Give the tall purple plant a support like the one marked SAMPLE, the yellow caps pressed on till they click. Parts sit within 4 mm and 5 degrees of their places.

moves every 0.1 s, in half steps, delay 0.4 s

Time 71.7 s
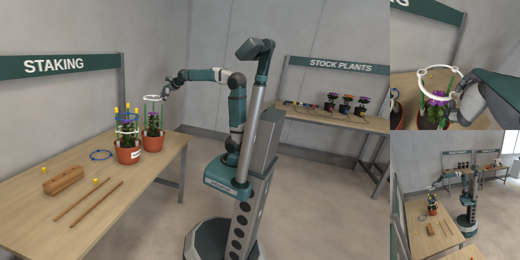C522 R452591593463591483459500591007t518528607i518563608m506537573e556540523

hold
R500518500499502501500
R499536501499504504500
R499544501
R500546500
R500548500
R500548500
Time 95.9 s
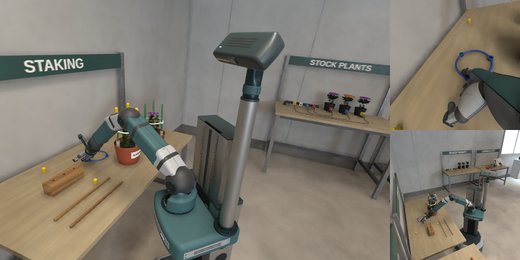C522 R340676522423561480515546587052t517524607i526638603m506543574e436581464

hold
hold
R503504509507494499500i494483513
R507508518514486495500i489450517
R508510523518482493500i491452513
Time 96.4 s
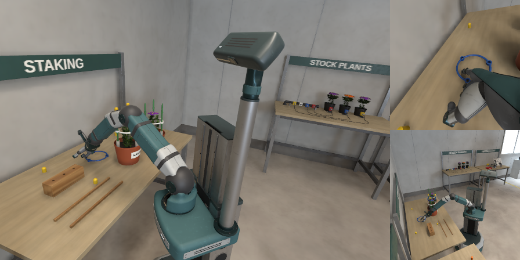C522 R340670522423561481515546588052t517524607i526638603m506543574e438577463

R510510524518482493500i497466495
R510512524520482492500i501481487
R510512524520482492500i501488490
R510510524520482492500t499496500i501490495
R510510524520482492500t500500499i500501499
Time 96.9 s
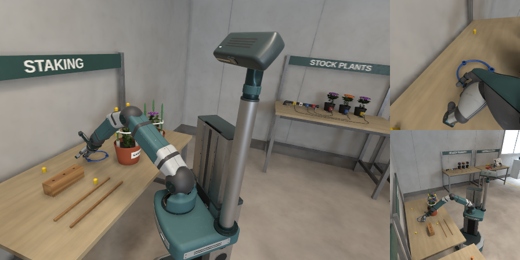C522 R341671525427565480508538592030t517524607i515595620m506543574e438578465

R510510524520482492500t500507498i500497498m500500497
R508510523520484492500t500501500i500496500m499500500
R508510523520484492500t500499500i500496499m500500501
R508510523520484492500t501505499i501492498m500500498
R508508520517486492500t500501500i500498500m501500500
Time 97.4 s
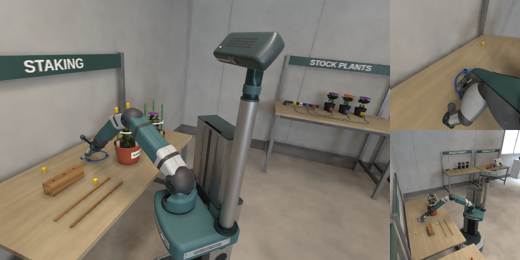C522 R344675533437575481493518598021t517523606i516574608m506543574e438581468

R505506514513490493500t501505499i501495499m500500498
R504504507509494497500t500496501i499503502m500500502
hold
R501500501500500500500
Ri500501500
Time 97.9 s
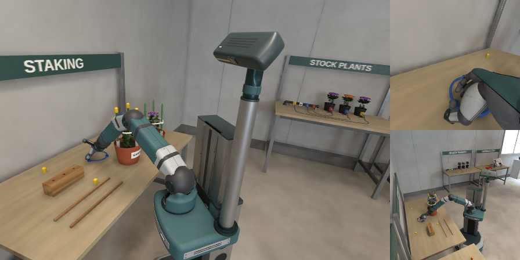C522 R347678538445583487479502598012t517528606i517567606m506543573e439584471

R500500500
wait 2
R501518499
R500536497
R499538499
R500526500
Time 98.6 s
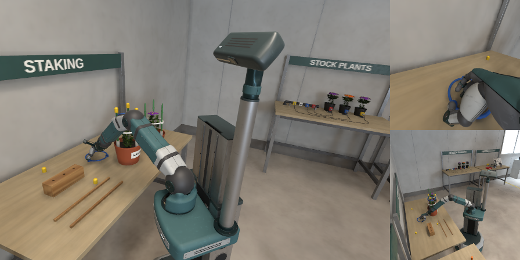C522 R347678539446583488478500597017t517524606i517569608m506543574e439585471

R501514499
R500504500
hold
hold
Rt500505500i500495500
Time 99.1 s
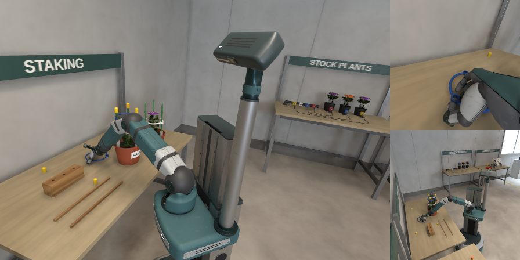C522 R347684539446583487477500597017t517524606i517569608m506543574e437589473

hold
Ri500495500
Ri500495500
Rt500502500i500495500
Rt500502500i500495500
Rt500499499i500499499
R500502500500502503500t500500499i500499499m500500498
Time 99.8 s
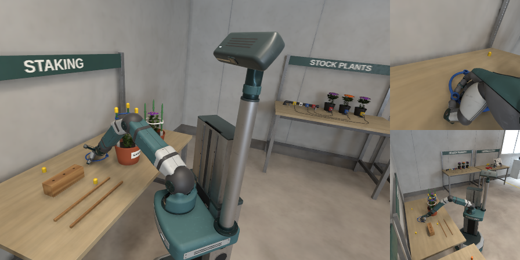C522 R347685539446583488478500597011t517528606i517565608m506543574e437589473

R499502501499504504500t500502499i500497499m500500497
R497500503499504504500i500498500m500500497
Rm500500497
hold
hold
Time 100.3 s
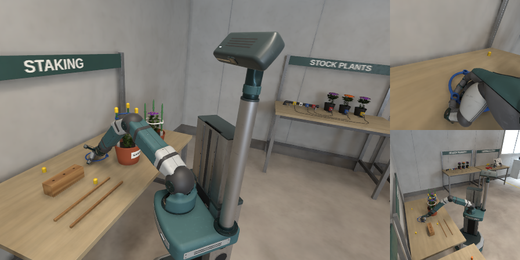C522 R347685539445583488478500598008t517529606i518561607m506543573e437589473

Rt500503499i501496498m500500498
Rt500506498i501494497m500500497
R499500499i501493497m500500497
Rt500506497i501492496m500500497
Rt501506497m500500497
hold
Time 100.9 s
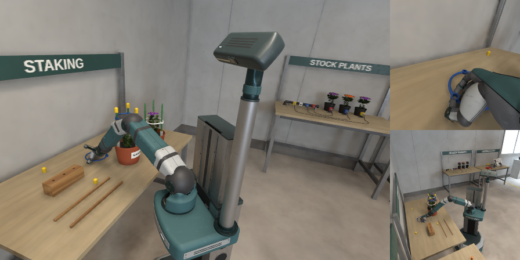C522 R347685539444582488480500598007t518530606i518561608m506544569e437589473

Rm499497503
Rm499497503
Rm499498503
Rt500506497m500498503
Rm500498503
Rm500497503
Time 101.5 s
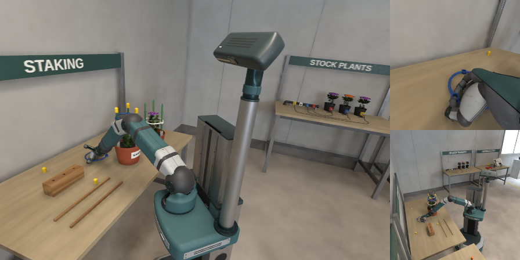C522 R347685539444582488480500598005t518531606i518561608m506542566e437589473

Rm500497503
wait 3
R500474500
R500446500
R499426501
R497422506
R496416507
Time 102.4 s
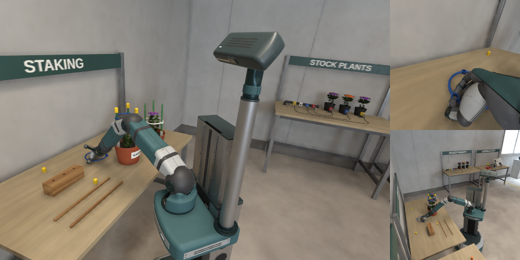C522 R347685539444582488480500598003t518531606i518561608m506536573e437589473

R496410510499502501500
R494404511
R494400514
R494398514500502500500
R494396514
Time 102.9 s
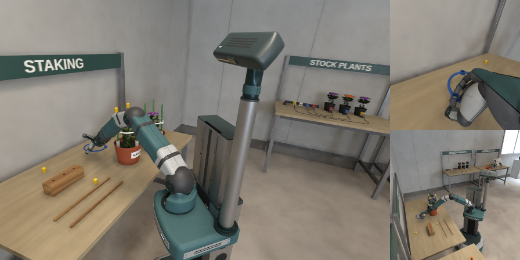C522 R346667540444582488480500598002t518531606i518561608m506536573e441579470

R494396514
R494396514500502500500
R496396515499502501500
R500398517499504501500
R508400523500504500500
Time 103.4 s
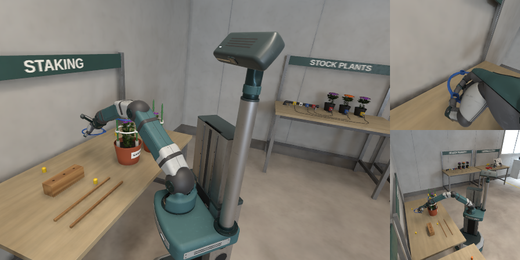C522 R345643543443581489482501598002t518531606i518561608m506536573e446571466

R519402529500506500500
R532408536499508501500
R546418542499510501500
R559432546500512500500
R570446552500514500500
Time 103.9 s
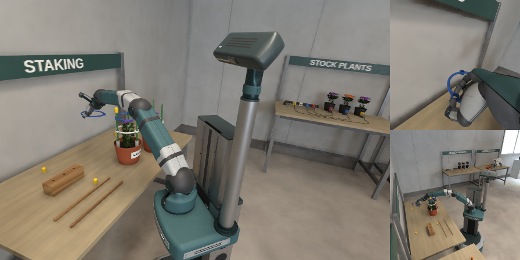C522 R344615548442581489484502599002t518531606i518561608m506536573e448570466

R578462555500514500500
R585476557500516500500
R590488555500516500500
R592494555500516500500
R592498555500516500500
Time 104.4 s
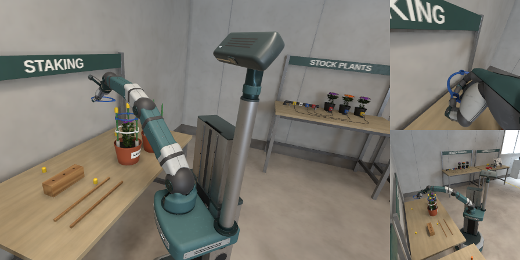C522 R358591560441580495494502600002t518531606i518561608m506536573e452570470

R592500555499516501500
R594500554499518501500
R597502551500516500500
R598504547500516500500
R600502540500516500500
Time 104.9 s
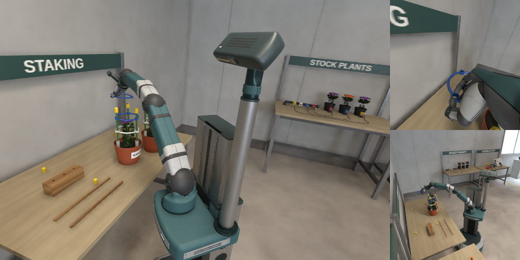C522 R381588575440580503509503600002t518531606i518561608m506536573e462565473

R603502529500516500500
R602506513500516500500
R582506493500512500500
R557506481
R531504486499504499500
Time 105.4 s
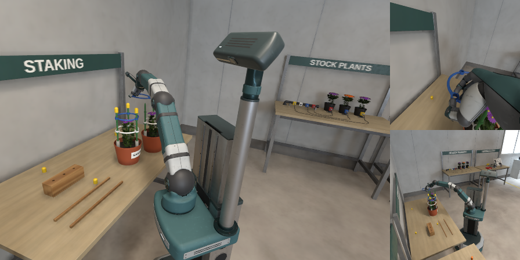C522 R406588588441580512524503597002t518531606i518561608m506536573e471562474

hold
hold
hold
hold
R504514499497504503500
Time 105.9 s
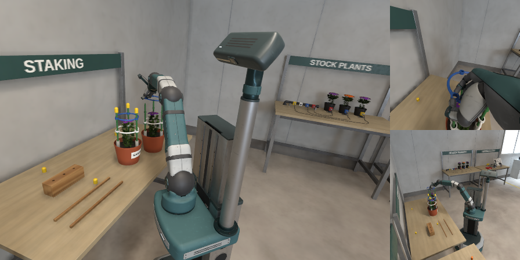C522 R424590587442579517533503594002t518531606i518561608m506536573e479554467

R506528497496506504500
R503538497
R501546499
R500550500
R501550499
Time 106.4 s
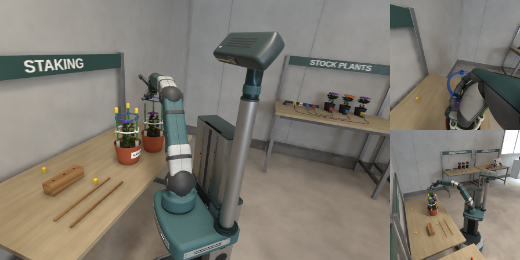C522 R425591587441579517534505594002t518531606i518561608m506536573e479554467

R501548499
R500542500501500499500
R501526501
hold
R501500499500500500500m500498504
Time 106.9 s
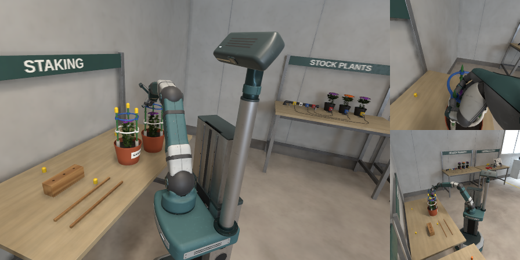C522 R425605587441579517536506593002t518531606i518561608m506536573e479554467

hold
Rm500499505
Rm500500506
Rm500501506
Rm500501506
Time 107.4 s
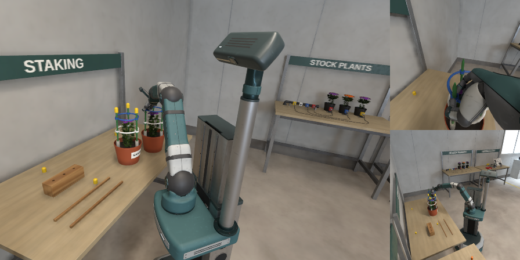C522 R425609587441579517535506593002t518531607i518561608m506535574e479554468

Rt500504498i501494497m500501503
Rt500502499i500498499m500500499
Rt500499500i500501500
Rt500497500i500503500
Rt499495500i499505500
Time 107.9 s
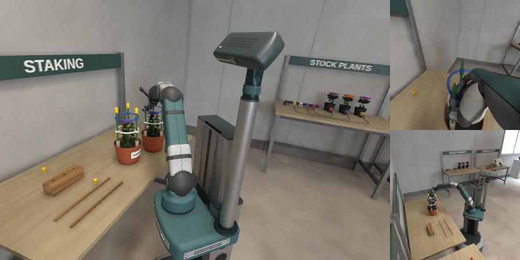C522 R426609587441579517535506593001t518531607i518561608m506534579e479554468

Rt499492500i499509499m500504499
Rt499495499i499507499m500505501
Ri500503499m500507499
R500494500m500505498
R509474497m500504497
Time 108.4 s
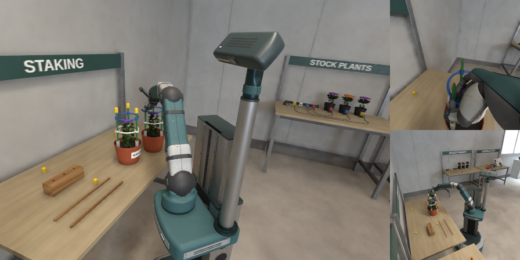C522 R425609587441579517535506593008t517527607i517566608m506534577e479554468

R518450493500502500500
R533428488500504500500
R537414486500504500500
R521402488
R499398487499498499500
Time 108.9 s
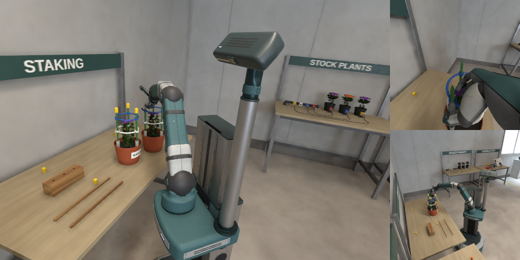C522 R426607587441579517535506593018t517523606i517571607m506542575e479554467

R469414477500492497500
R443432464501488499500
R423452452501484499500
R413470448501482499500
R408482445500482500500
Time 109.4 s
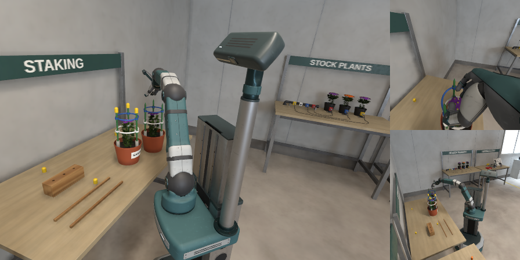C522 R431581583442579518537506593019t517523606i517571607m506543574e482550462

R406490443500482500500
R405496442500480500500
R405498442501480499500
R408500442500480500500
R408502442500482500500
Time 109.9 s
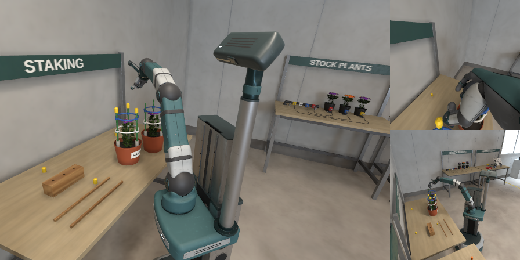C522 R412572571441580511524504597019t517523606i517571607m506543574e478550459

R406506440500482500500
R406512440500480500500
R408522442503482500500
R410530445501482501500
R415540446500484500500
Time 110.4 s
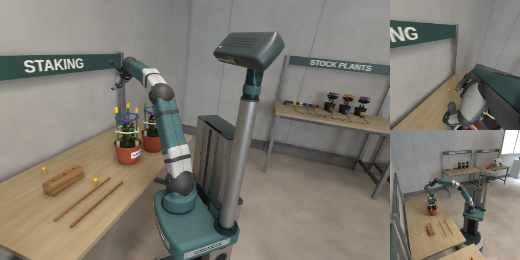C522 R386571554440580500505504600019t517523606i517571607m506543574e471550456

R416550448500484500500
R422558451501484501500
R430566454501486501500
R436574459500488500500
R441582462500488500500
